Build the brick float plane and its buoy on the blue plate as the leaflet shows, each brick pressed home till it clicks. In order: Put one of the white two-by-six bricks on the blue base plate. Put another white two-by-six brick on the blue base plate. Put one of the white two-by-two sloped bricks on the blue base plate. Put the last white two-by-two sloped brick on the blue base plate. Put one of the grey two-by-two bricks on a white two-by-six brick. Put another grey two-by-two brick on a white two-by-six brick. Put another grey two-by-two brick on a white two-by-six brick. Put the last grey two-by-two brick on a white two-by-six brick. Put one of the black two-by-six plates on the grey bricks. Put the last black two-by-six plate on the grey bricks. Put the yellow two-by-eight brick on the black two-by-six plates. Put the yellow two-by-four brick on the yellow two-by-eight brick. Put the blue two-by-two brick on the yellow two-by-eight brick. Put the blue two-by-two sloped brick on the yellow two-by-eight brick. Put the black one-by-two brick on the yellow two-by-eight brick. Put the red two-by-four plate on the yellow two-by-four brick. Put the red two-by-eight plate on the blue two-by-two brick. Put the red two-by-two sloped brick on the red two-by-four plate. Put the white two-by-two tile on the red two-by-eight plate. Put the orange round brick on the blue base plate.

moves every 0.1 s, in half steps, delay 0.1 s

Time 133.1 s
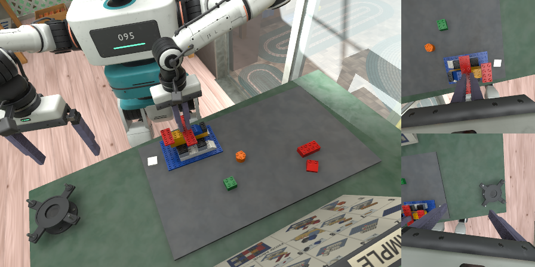C551 R406624339500600500401500487128e345567382 L472652380500600500406500466012e537566413

L500520500
hold
hold
hold
L500508500
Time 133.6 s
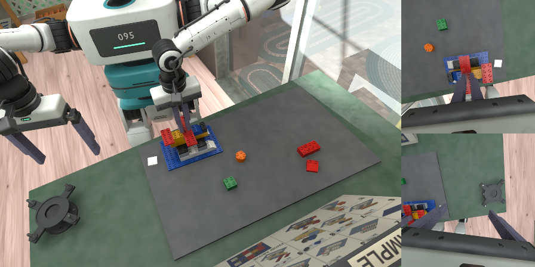C551 R406624339500600500401500487128e345567381 L472653380500600500406500466012e537567412

L500498500
L500486500e500488509
L505478498499496502500
L526484494500480500500
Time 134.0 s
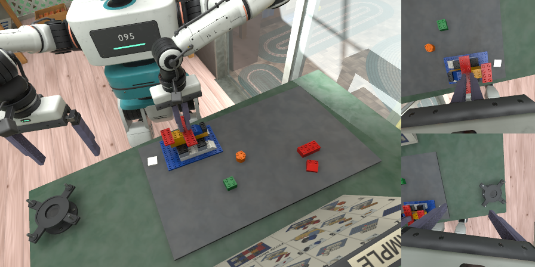C551 R406624339500600500401500487128e345567382 L472651380500600500406500465012e537566413

L551494487500462500500
L578500479500440500500
L600500473500422500500
L610500471500414500500e544512552
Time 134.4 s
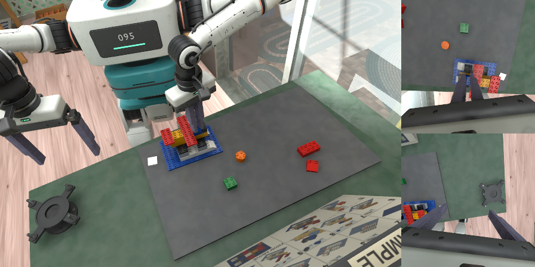C551 R406624339500600500401500487128e345567382 L485649376499600500424500435012e543566419

L612500471501414498536e540518547
L612500471499414497500e540538538
L612502471501414498500e536540534
L612500471501414498500e526530528
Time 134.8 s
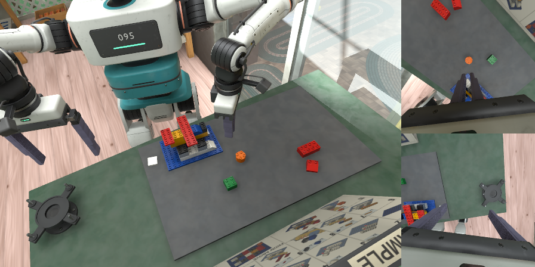C551 R406624339500600500401500487128e345567382 L510649370499600500480500402024e553572429

L612500471499414497500e521532521
L612504471499414497500
L612510471501414498500
L610530470501414498500
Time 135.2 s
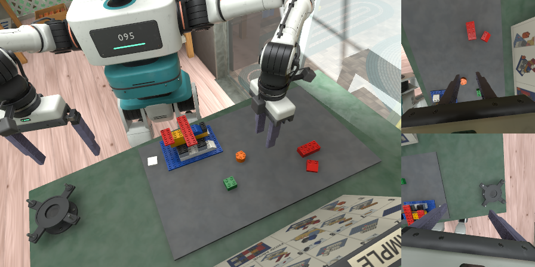C551 R406624339500600500401500487128e345567382 L535650363499600500545501411048e558579434

L610552470499416497500
L609570469499418497500
L602576472499422497500
L576560478497440496500
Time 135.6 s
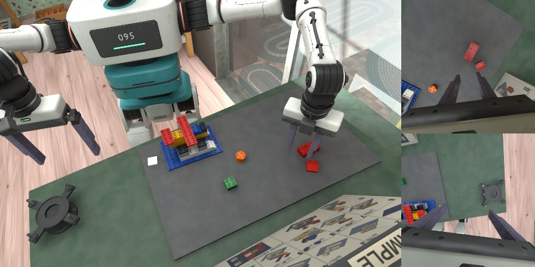C551 R406624339500600500401500487128e345567382 L559662357499600501590501456048e558584432

L549536486496462498500
L522516489496482498500
L506504494
L499500497
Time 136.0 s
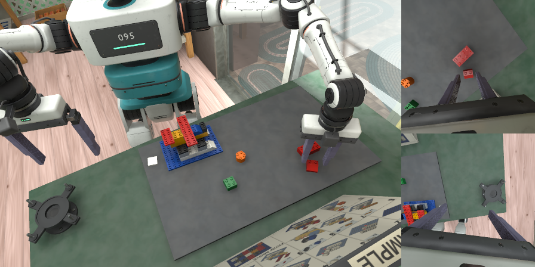C551 R406624339500600500401500487128e345567382 L568669354500600500598500480048e558589428

hold
L500502500
L501516498
L501530498
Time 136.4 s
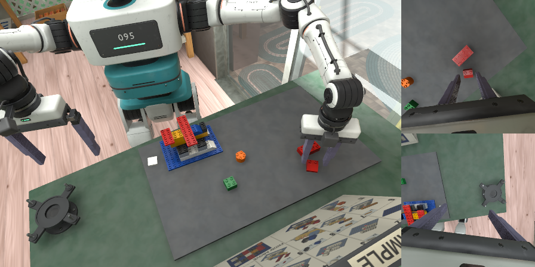C551 R406624339500600500401500487128e345567382 L568669354500600499598500479048e558589428

L500530500
L500522500
L500514500
L500506500500500500460
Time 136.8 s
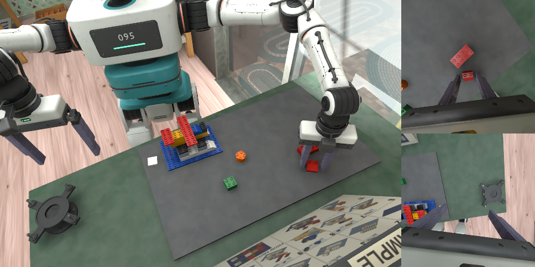C551 R406624339500600500401500487128e345567382 L568675354500600500598500479048e558591427

L500500500500500500460
L500500500500500500460
hold
L500500500500500500464
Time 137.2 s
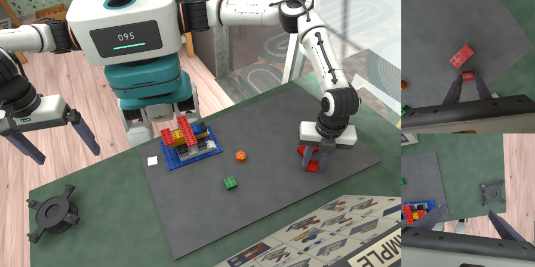C551 R406624339500600500401500487128e345567382 L568675354500600500598500479036e558591427

hold
L497496501500502500500
L487480502500514500500
L472458505500532500500
L447426509502556501500
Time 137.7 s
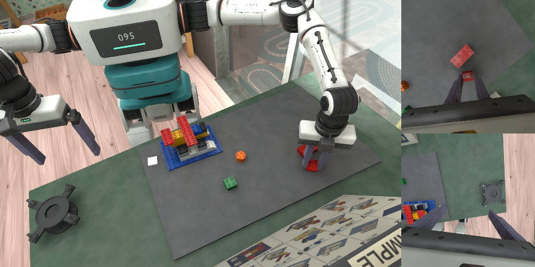C551 R406624339500600500401500487128e345567382 L567674354500600499597500475031e558591428

L429402513502574501500
L419400515502584501500e498460517
L416414515502590501500
L416446515502590501500
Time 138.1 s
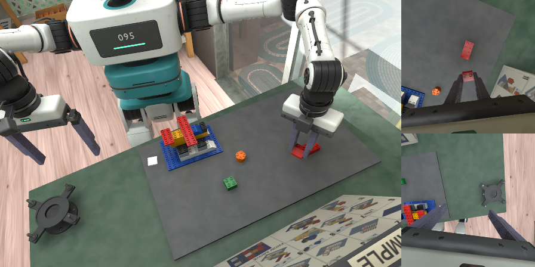C551 R406624339500600500401500487128e345567381 L553655357500600499572499430031e559584432

L416476515502590501500
L416494515502590501500e493490492
L414498514502590501500
L416500515502590501500
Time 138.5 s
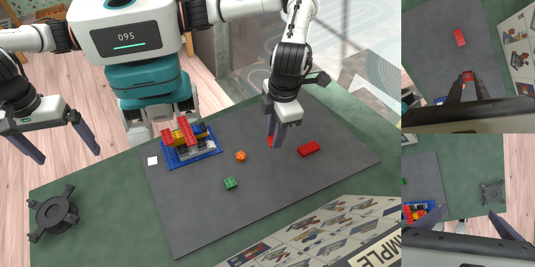C551 R406624339500600500401500487128e345567382 L535647360500600499511499401031e558581432

L416500515502590501500
L416500515502588501500e488492480
L417500514499588502500e484490475
L417500514499588502500e482490474
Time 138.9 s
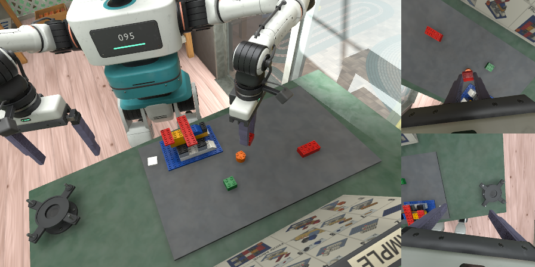C551 R406624339500600500401500487128e345567382 L516647364501600500446500416031e555579428

L416500515502590501500e479492468
L416500515502590501500e475494463
L417500514500588500500e474492465
L417500514499588502500e468494462
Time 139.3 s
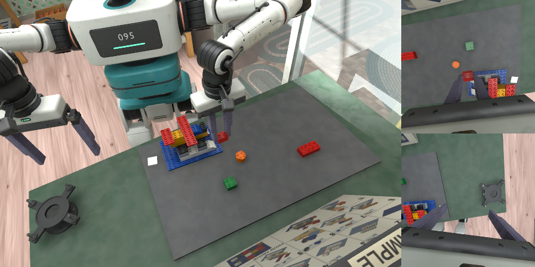C551 R406624339500600500401500487128e345567381 L498647367500600500405500469031e550577421

L416500515501590503500e466498458
L416500515502590501500e462498456
L417500514500588500500e456496455
L417500514499588502500e453496458
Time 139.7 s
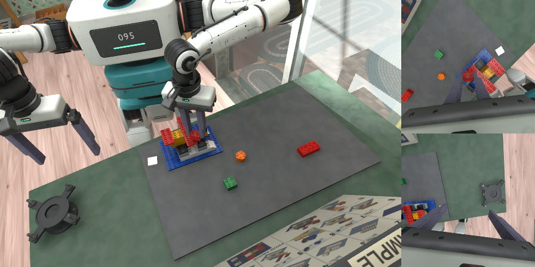C551 R406624339500600500401500487128e345567382 L480647370500600500407500536031e542576411

L419500515499588502500
L429500513500580500500
L440502510500566500500
L462508506501540503500
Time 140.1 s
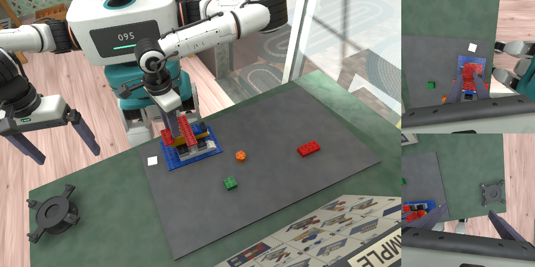C551 R406624339500600500401500487128e345567382 L462647374501600500448500585031e531576402

L483514502499518502500
L495510502
hold
hold
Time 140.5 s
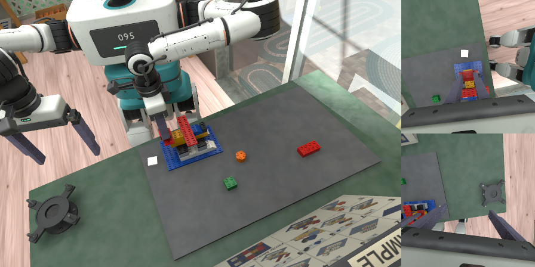C551 R406624339500600500401500487128e345567382 L457649375500600500466500594031e528578399

hold
L504504500
L509506500
L506508501
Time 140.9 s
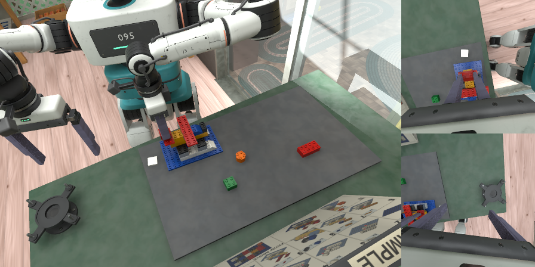C551 R406624339500600500401500487128e345567382 L457650375500600500466500594031e528578399

L502508501
L500506500
hold
hold
L500516500
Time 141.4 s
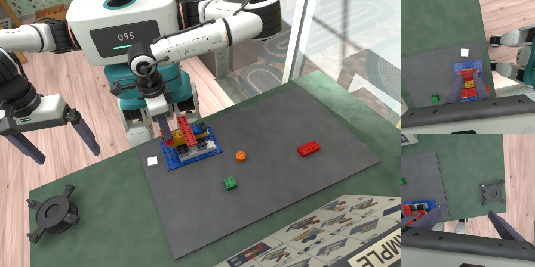C551 R406624339500600500401500487128e345567382 L458651375500600499465501594031e529579400

L500526500
L500522500
L500522500
hold
hold
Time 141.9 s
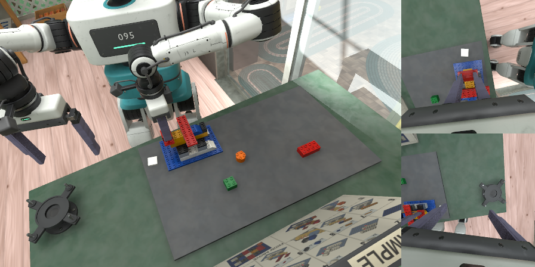C551 R406624339500600500401500487128e345567381 L458652375500600499465501594031e529579399

L500510500e500500500
L500502500502500501510e499494502
L500500500502500501508
hold
hold
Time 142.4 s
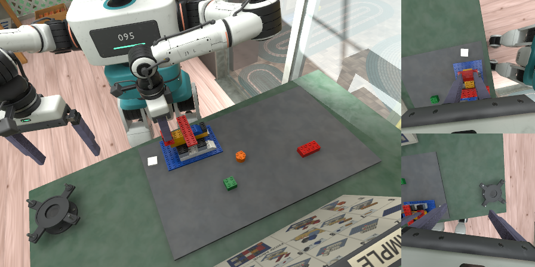C551 R406624339500600500401500487128e345567382 L458652375500600500465500594041e529578400

L500496500
L500482500
L496466498
L485462494500504500500
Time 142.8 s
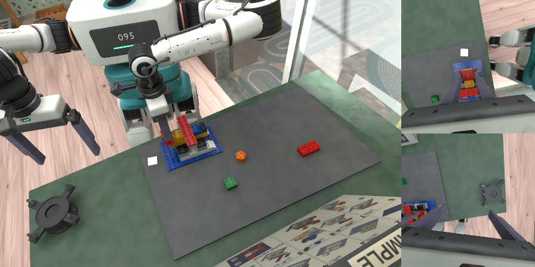C551 R406624339500600500401500487128e345567382 L458650375500600500465500594039e529578400

L468470487501510498509
L444496474498518499500
L427526467500524500500e430512461
L438558472500520500500e441526465
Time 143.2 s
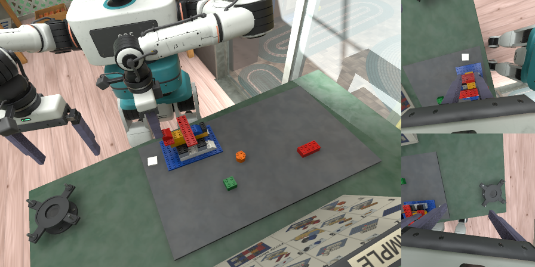C551 R406624339500600500401500487128e345567382 L451644372500600500473500596046e522576397

L460578482500512500500e462534474
L482584492
L496580498
L500560500
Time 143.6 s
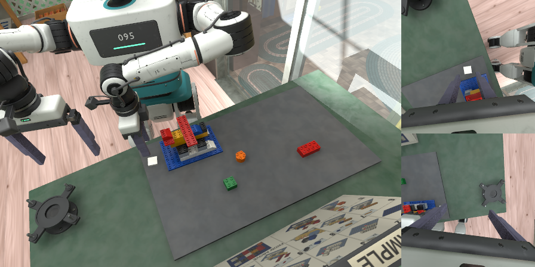C551 R406624339500600500401500487128e345567382 L441659367501600501483499598048e512583390

L500536500497500501500
L499516502
hold
hold
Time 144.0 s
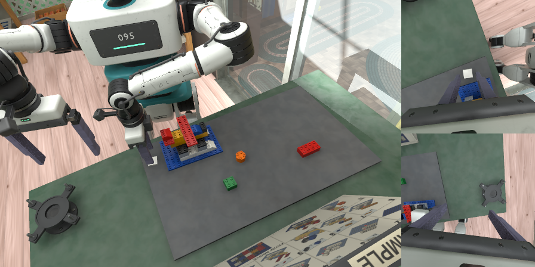C551 R406624339500600500401500487128e345567382 L441669368500600500483500599048e512587389

hold
L503522499
L503542499
L501542498
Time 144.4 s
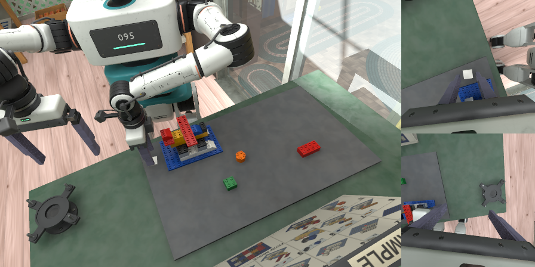C551 R406624339500600500401500487128e345567382 L441672368500600500483500599048e512588389

L498528499
L499514502
L502506501500500500460
L500502500500500500460
